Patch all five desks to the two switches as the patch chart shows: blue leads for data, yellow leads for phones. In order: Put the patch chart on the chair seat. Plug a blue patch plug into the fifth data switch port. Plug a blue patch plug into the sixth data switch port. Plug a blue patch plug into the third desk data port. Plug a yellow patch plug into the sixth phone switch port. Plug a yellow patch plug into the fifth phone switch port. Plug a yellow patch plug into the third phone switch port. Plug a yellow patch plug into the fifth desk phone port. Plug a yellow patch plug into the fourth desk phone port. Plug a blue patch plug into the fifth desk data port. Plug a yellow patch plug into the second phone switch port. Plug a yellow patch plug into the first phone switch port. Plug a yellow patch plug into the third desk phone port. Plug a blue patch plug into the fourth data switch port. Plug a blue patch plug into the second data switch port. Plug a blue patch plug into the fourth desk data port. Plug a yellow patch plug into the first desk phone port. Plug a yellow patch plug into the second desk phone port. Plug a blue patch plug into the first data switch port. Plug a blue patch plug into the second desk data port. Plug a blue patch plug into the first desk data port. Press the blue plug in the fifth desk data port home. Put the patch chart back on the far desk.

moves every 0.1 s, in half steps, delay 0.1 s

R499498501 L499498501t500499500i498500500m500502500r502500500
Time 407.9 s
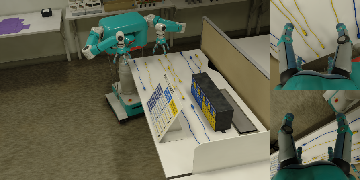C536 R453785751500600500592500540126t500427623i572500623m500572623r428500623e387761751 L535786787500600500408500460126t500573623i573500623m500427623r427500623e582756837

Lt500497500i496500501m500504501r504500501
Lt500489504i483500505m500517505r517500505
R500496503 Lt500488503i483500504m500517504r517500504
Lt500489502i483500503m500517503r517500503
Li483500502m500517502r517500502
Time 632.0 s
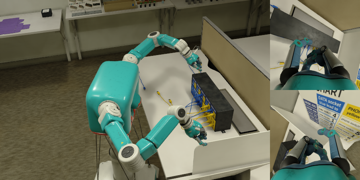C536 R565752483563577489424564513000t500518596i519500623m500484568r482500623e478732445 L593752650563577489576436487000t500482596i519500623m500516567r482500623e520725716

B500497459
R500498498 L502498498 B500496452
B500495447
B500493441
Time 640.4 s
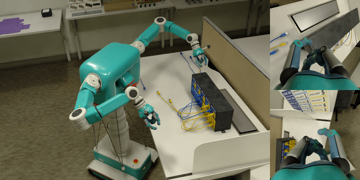C536 R510752515555577467434564539000t500518596i519500623m500484568r482500623e414732511 L607775697531577444537436433000t500482596i519500623m500516567r482500623e533719769

L520592584499540498500
L524588586499538498500
L524582583502534499500
L524574579502528499500
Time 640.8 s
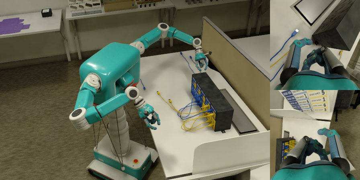C536 R510752515555577467434564539000t500518596i519500623m500484568r482500623e414732511 L612796715513576437516435426000t500482596i519500623m500516567r482500623e538733767

L522568571502520499500
L517564555502514499500
L511560538500512500500
L505548513
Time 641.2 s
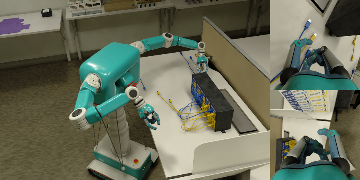C536 R510752515555577467434564539000t500518596i519500623m500484568r482500623e414732511 L616812730503576435503435424000t500482595i519500623m500516567r482500623e545750758

L501534495
R498496501 L500514496
L499502498
hold
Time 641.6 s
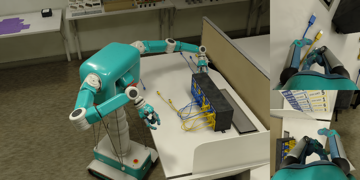C536 R510752515555577467434564539000t500518596i519500623m500484568r482500623e414732511 L617820731500576435501435424000t500482596i519500623m500516567r482500623e549757751

hold
L494504483502494499500
R499496503 L488514465502490499500
L489520462e488494519
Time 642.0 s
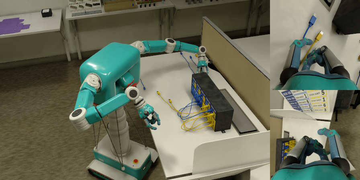C536 R510752515555577467434564539000t500518596i519500623m500484568r482500623e414732511 L617821729502577436502436423000t500482596i519500623m500516567r482500623e548756753

L497520464
L501516474
L499512487
L500506496
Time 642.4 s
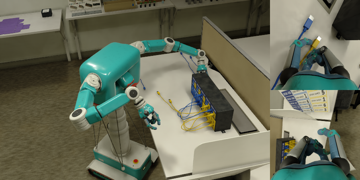C536 R510752515555577467434564539000t500518596i519500623m500484568r482500623e415732511 L616826721504577436504436423000t500482596i519500623m500516567r482500623e546757755

hold
hold
hold
Li493500500r507500500
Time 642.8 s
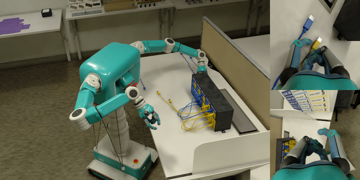C536 R510752515555577467434564539000t500518596i519500623m500484568r482500623e415732511 L616827721504577436504436423000t500482596i519500623m500516567r482500623e547758754

Li486500494r514500494
Li486500493r514500493
Li486500492r514500492
Li486500492r514500492
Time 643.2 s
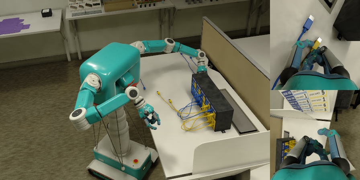C536 R510752515555577467434564539000t500518596i519500623m500484568r482500623e415732511 L616827721504577436504436423000t500482595i512500621m500516567r488500621e547758754

hold
hold
hold
hold
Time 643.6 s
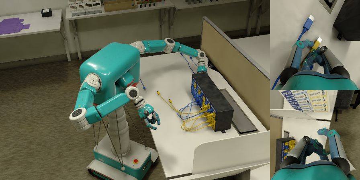C536 R510752515555577467434564539000t500518596i519500623m500484568r482500623e415732511 L616827721504577436504436423000t500482596i512500621m500516567r489500621e547758754

L493470500
L483444499500498500500
L457436495
L433444489497498499500
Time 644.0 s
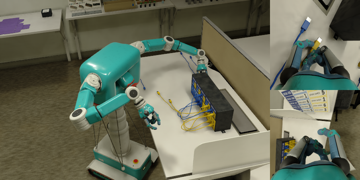C536 R510752515555577467434564539000t500518596i519500623m500484568r482500623e415732511 L614822721504577436505436423000t500482596i512500621m500516567r489500621e545753758

L415450483498496501500
L398458475501498502500
L383470465503502501500
L377488457504506500500
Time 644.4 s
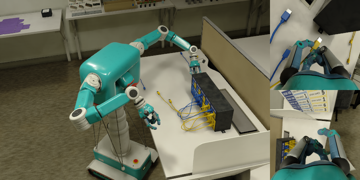C536 R510752515555577467434564539000t500518596i519500623m500484568r482500623e415732511 L597812717506577437507436423000t500482596i512500621m500516567r489500621e534735771

L378502452505506501500
R500496500 L382508443505508501500
L395506434505508501500
L422500425505506501500
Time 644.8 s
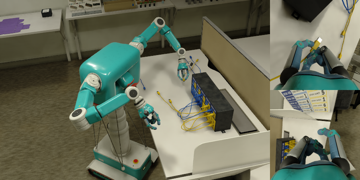C536 R510752515555577467434564539000t500518596i519500623m500484568r482500623e415732511 L571812707503580440503440420000t500482596i512500621m500516567r489500621e528719773

L448494417
L468488407501500502500
L486484394
L503480384502494499500
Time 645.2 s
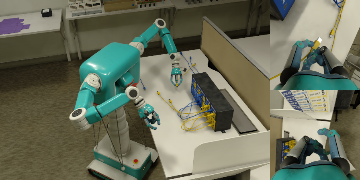C536 R510752515555577467434564539000t500518596i519500623m500484568r482500623e415732511 L558811689501581442502442419000t500482595i512500621m500516567r489500621e530725772

L511478379500486500500
L514476380500476500500
L514472384499462498500
L516470395497452499500e552576415
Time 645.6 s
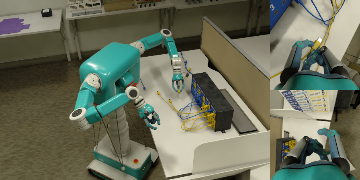C536 R510752515555577466434564539000t500518596i519500623m500484568r482500623e415732511 L559808663506582443509442419000t500482596i512500621m500516567r489500621e543745762

L515470412497446499500
L514470426496444498500
L513472432496444498500
L514476433496444498500
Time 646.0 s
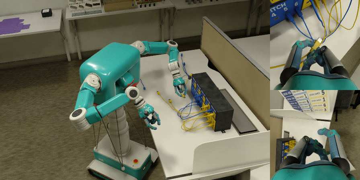C536 R510752515555577467434564539000t500518596i519500623m500484568r482500623e415732511 L563802643528581448538441429000t500482596i512500621m500516567r489500621e552761743

L515478435496444498500
L516482437499446498500
L516488441499446498500
L519496446498444497500e506494394
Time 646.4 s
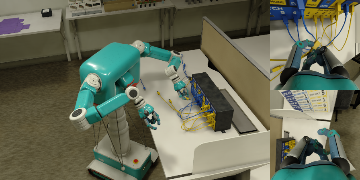C536 R510752515555577466434564539000t500518596i519500623m500484568r482500623e415732511 L567798629548579462562439451000t500482596i512500621m500516567r489500621e556770719

L521504453500446496500e509472402
L525508460500448496500e506466410
L525516464499450498500e500470418
L526524473499454498500e494476431
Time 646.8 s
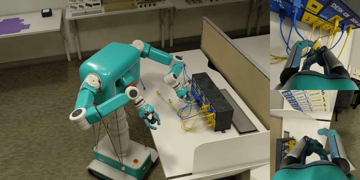C536 R510752515555577467434564539000t500518596i519500623m500484568r482500623e415732511 L573799619561577484575437480000t500482596i512500621m500516567r489500621e557766697

L526534485499460498500e491482447
L525544499500466500500e493490465
L525552515499472503500e498492485
L524552528498478504500e505492504
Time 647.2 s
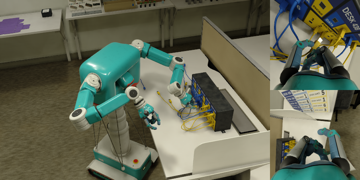C536 R510752515555577466434564539000t500518596i519500623m500484568r482500623e415732511 L579807615564577504577436504000t500482595i512500621m500516567r489500621e556762685

L523542538496486505500e511488522
L517530536496492505500e511490526
L512518528498496504500
L508512516
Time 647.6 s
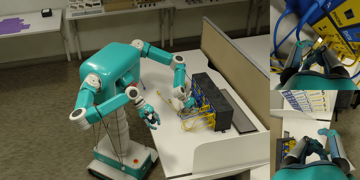C536 R510752515555577467434564539000t500518596i519500623m500484568r482500623e415732511 L584817622561579509578439515000t500482596i512500621m500516567r489500621e558760688

hold
L501498502
hold
hold
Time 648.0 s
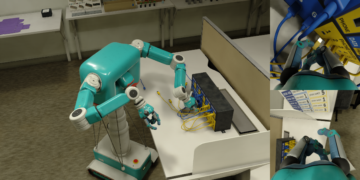C536 R510752515555577467434564539000t500518596i519500623m500484568r482500623e415732511 L585819624560580510578439515000t500482596i512500621m500516567r489500621e558761690

L508496502505498504500
L519494505508494509500
L519494505504496507500
L515496505
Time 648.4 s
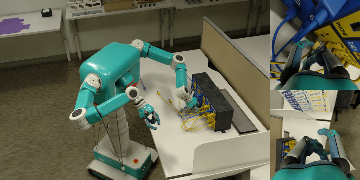C536 R510752515555577467434564539000t500518596i519500623m500484568r482500623e415732511 L588819625556582514580442515000t500482596i512500621m500516567r489500621e558760688

L512496504
L509496504
L508496502
L505496501
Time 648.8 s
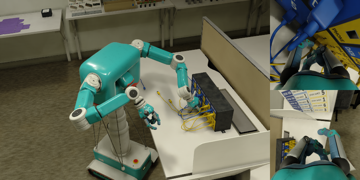C536 R510752515555577467434564539000t500518596i519500623m500484568r482500623e415732511 L590819625556582514580442515000t500482596i512500621m500516567r489500621e558760689

hold
L503496501
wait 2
L504496502
L507496503
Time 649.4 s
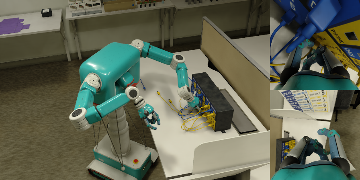C536 R510752515555577467434564539000t500518596i519500623m500484568r482500623e415732511 L590819625556582514580442515000t500482596i512500621m500516567r489500621e558759689

L511496503
L515496505
L515498505
L516500504
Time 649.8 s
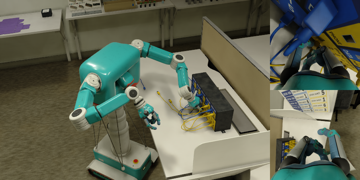C536 R510752515555577467434564539000t500518596i519500623m500484568r482500623e415732511 L591819626556582514580443515000t500482596i512500621m500516567r489500621e558759689

L519500505
L520500507
L512500504
hold
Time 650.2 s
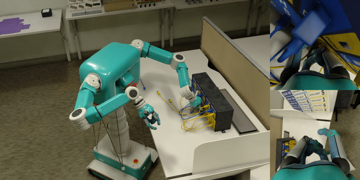C536 R510752515555577467434564539000t500518596i519500623m500484568r482500623e415732511 L594819626556582514580442515000t500482595i511500620m500516567r491500619e558759689

L501498502
L494498501
L494498501
hold
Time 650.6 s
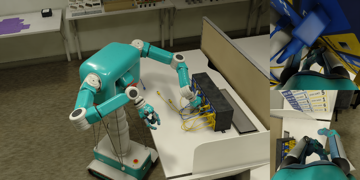C536 R510752515555577467434564539000t500518596i519500623m500484568r482500623e415732511 L594819626556582514580442515000t500482596i512500621m500516567r490500620e558759689

hold
Li507500499r493500499
hold
Li507500499r493500499
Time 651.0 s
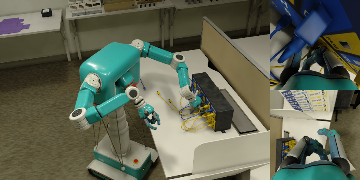C536 R510752515555577467434564539000t500518596i519500623m500484568r482500623e415732511 L594819626556582514580442515000t500482596i513500621m500516567r489500620e558759689

Li507500500r493500499
Li502500501r493500499
Li500500501r491500501
Li498500501r487500504
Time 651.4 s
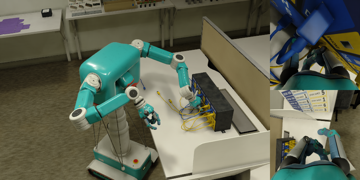C536 R510752515555577467434564539000t500518596i519500623m500484568r482500623e415732511 L593819626556582514580442515000t500482596i521500620m500516567r485500616e558759689

Lr486500505
Li499500500r488500505
Lr491500504
Lr493500504
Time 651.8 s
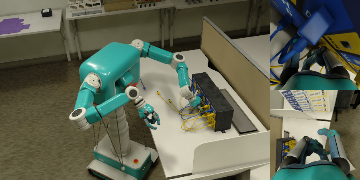C536 R510752515555577466434564539000t500518596i519500623m500484568r482500623e415732511 L593819626556582514580442515000t500482596i519500621m500516567r480500618e558759689

Lr496500503
L499498498r497500503
L486492497r498500503
L472484496
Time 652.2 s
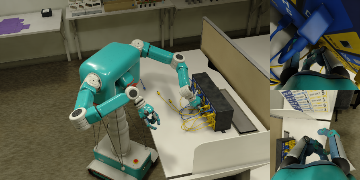C536 R510752515555577467434564539000t500518596i519500623m500484568r482500623e415732511 L593819626556582513580442515000t500482595i519500621m500516567r481500619e558759689

L456468493r497500503
L446452492r500500501
L449444493500496500500i500500501r502500501e505472490
L461438498500492500500r503500501e509452483
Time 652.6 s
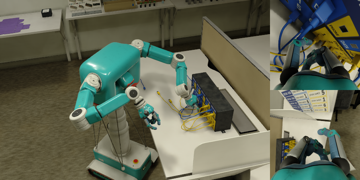C536 R510752515555577467434564539000t500518596i519500623m500484568r482500623e415732511 L585813625556582513580442515000t500482596i519500621m500516567r478500622e559757689

L473432509502484499500i499500502r503500501e511436487
L483428522501476497500i499500501e510428494
L488440549501466497500e512426512
L488458577501458497500e512428528
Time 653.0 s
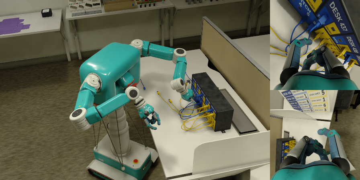C536 R510752515555577467434564539000t500518596i519500623m500484568r482500623e415732511 L578799626555581520577441524000t500482596i519500623m500516567r481500623e561745686

L486480602501456497500e511430542
L483494615501456497500e510434555
L484506621501456497500e508462563
L486512620503458498500
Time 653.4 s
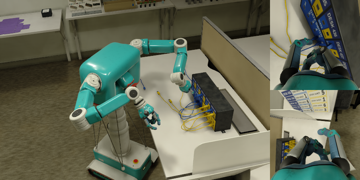C536 R510752515555577467434564539000t500518596i519500623m500484568r482500623e415732511 L575795647548580537564439547000t500482596i518500623m500516567r482500623e563730695

L485516623503460498500
L484518621502462499500
L485524619502464499500
L486532616503466498500
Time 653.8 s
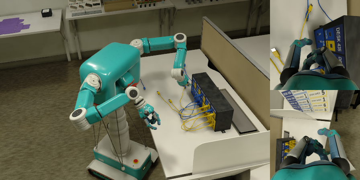C536 R510752515555577467434564539000t500518596i519500623m500484568r482500623e415732511 L572798674537578550547438563000t500482596i518500623m500516567r482500623e564729713

L491544610503472498500
L501552599502476499500
L522554571502486499500e489514544
L539550542e494524517
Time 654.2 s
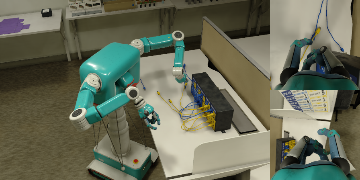C536 R510752515555577467434564539000t500518596i519500623m500484568r482500623e415732511 L570808698525577559531436570000t500482595i518500623m500516567r482500623e561733730

L531542521500500500500
L514534515
L502516508
L499502503
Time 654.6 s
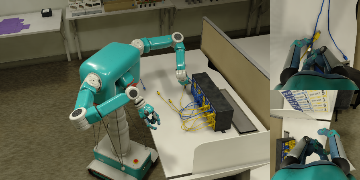C536 R510752515555577467434564539000t500518596i519500623m500484568r482500623e415732511 L576818705524577560529436571000t500482596i518500623m500516567r482500623e560737733

hold
L500496500
Li505500500r495500500
hold
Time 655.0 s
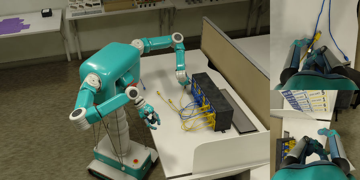C536 R510752515555577467434564539000t500518596i519500623m500484568r482500623e415732511 L576819705524577559530436571000t500482596i518500623m500516567r482500623e560738733

hold
hold
hold
hold
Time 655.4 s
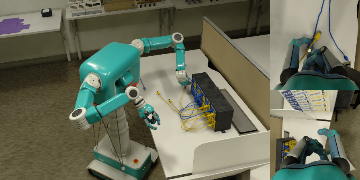C536 R510752515555577467434564539000t500518596i519500623m500484568r482500623e415732511 L576819705524577559530436571000t500482596i523500623m500516567r477500623e560738733

hold
hold
hold
hold
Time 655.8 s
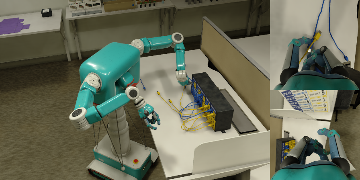C536 R510752515555577467434564539000t500518596i519500623m500484568r482500623e415732511 L576819705524577559530436571000t500482596i523500623m500516567r477500623e560738733

L504496511495500510500
L511496522491502520500
L514498527489502525500
L513500525490502522500
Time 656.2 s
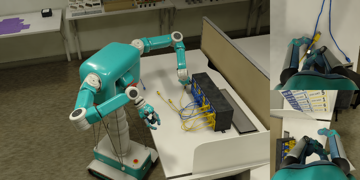C536 R510752515555577467434564539000t500518596i519500623m500484568r482500623e415732511 L578819707519580557534441573000t500482595i523500623m500516567r477500623e559736737

L510506520492500514500
L503512512497500507500
L501508506
hold
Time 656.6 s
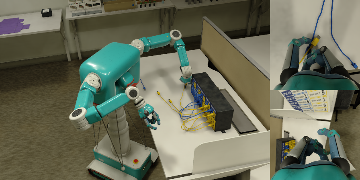C536 R510752515555577467434564539000t500518596i519500623m500484568r482500623e415732511 L579821711510585552541449575000t500482596i523500623m500516567r477500623e557735741

hold
hold
L498502501
L499508503
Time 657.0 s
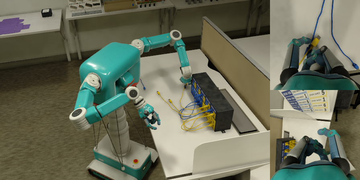C536 R510752515555577467434564539000t500518596i519500623m500484568r482500623e415732511 L580822711510585552542449575000t500482596i523500623m500516567r477500623e557735740

L501512506
L501512509
L500508507
L499504505
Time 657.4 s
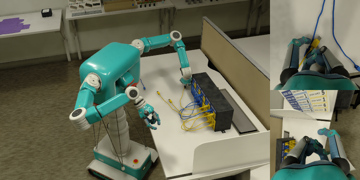C536 R510752515555577467434564539000t500518596i519500623m500484568r482500623e415732511 L580825712510585552541449575000t500482596i523500623m500516567r477500623e557737740

L499502503
hold
hold
L498496501
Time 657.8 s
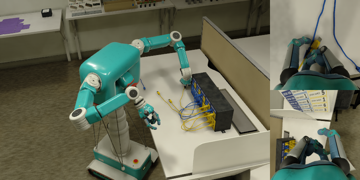C536 R510752515555577467434564539000t500518596i519500623m500484568r482500623e415732511 L580826713510585552541449575000t500482596i523500623m500516567r477500623e557738741

Li493500501r507500501
Li489500497r511500497
Li486500495r514500495
Li486500493r514500493
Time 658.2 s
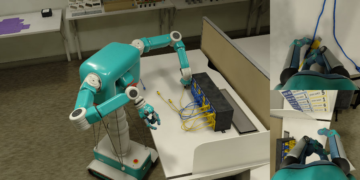C536 R510752515555577467434564539000t500518596i519500623m500484568r482500623e415732511 L580826713510585552541449575000t500482595i518500623m500516567r482500623e557738741

Li488500494r512500494
Li487500493r513500493
Li487500492r513500492
hold
